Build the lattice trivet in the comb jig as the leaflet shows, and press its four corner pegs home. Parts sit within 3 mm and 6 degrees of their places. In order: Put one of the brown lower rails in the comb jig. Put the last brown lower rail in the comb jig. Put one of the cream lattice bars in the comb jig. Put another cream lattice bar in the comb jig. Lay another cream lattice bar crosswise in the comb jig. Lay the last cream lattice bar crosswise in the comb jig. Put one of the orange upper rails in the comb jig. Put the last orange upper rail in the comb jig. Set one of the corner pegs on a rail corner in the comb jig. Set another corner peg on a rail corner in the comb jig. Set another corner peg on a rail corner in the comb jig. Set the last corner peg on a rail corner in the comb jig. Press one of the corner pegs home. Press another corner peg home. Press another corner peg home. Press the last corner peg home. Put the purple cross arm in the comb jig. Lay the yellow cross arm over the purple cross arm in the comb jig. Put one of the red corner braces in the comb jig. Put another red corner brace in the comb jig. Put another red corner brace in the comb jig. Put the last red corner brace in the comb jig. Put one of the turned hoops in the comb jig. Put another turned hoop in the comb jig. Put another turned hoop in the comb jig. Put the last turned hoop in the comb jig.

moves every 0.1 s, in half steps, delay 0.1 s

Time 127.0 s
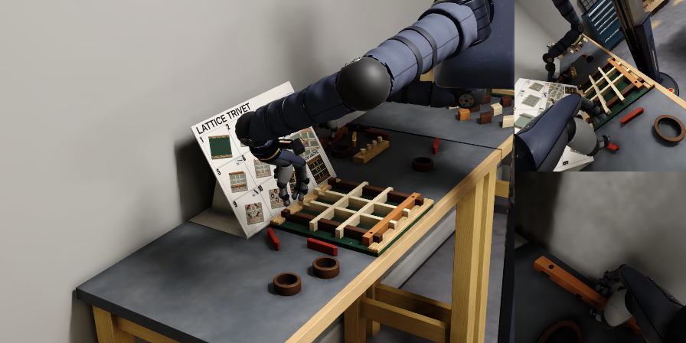C523 R543710798494600504421492560028t515525624i523568625m506568626r490540566l479539560e642665757 L512681635500600500437500423024t515472624i524434626m506434626r490460566l479461559e544597570

Rt500504500i500496500m501495499
Rm501495499
Rt500504500m500495500
Rt500504500i500496500m500496500
Ri500496500m500496500
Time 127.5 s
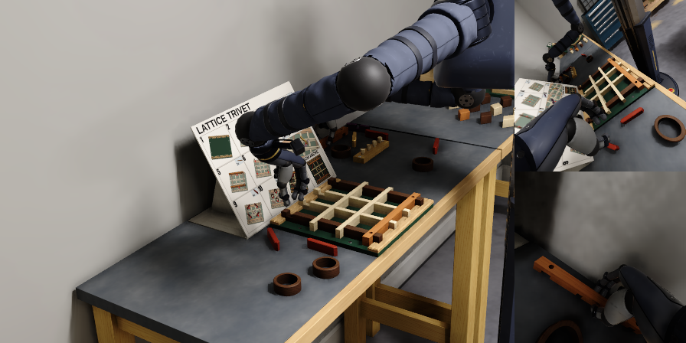C523 R543710798494600504421492560020t515529624i523564625m507564625r490540566l479539560e642665757 L512681635500600500437500423024t515472624i524434626m506434626r490460566l479461559e544597570

Rt500503500i500496500m500497500
Rt501505499i500499500m500498499
Rt502518494i499493497m499492496r500500497l500501498
Rt503529488i498487495m499487493l501500497
Rt503526489i498488495m499488494r500500497l501501497
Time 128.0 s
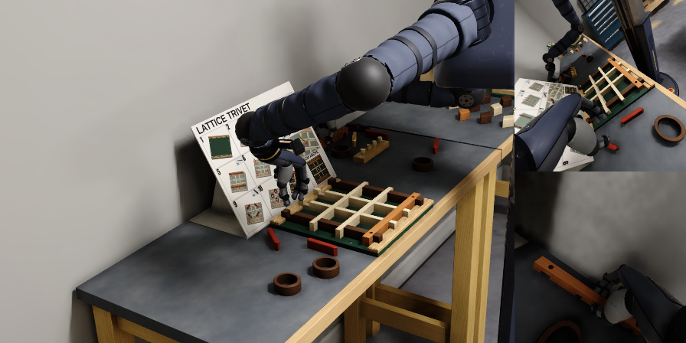C523 R543710798494600504421492560014t515532624i524561625m506561625r490540566l479539559e642665757 L512681635500600500437500423024t515472624i524434626m506434626r490460566l479461559e544597570

Ri498488496m499487495r500500497l501501497
Rt502523491m499488495r500500497
Rr500500497l500500498
Rt502521492i498488496r500500497l500500498
